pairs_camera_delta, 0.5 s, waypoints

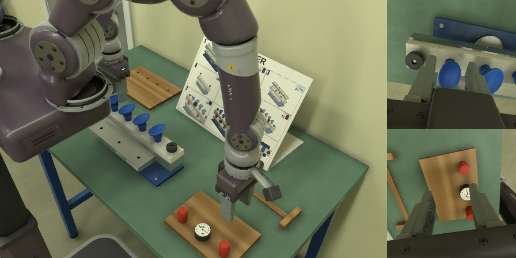R 94 170 821, 0 76 66, -70 47 -54, 50. L -233 -107 1145, 0 76 65, 72 46 -53, 44. Base. Camera 838, 0 -76 -65

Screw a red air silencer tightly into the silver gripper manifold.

R: position x=+0 y=+0 z=+0 | L: position x=-12 y=-59 z=+27 rotation rx=+0.1 ry=+0.0 rz=+0.1 | base forward=+0 left=+0 turn_left=+0.0
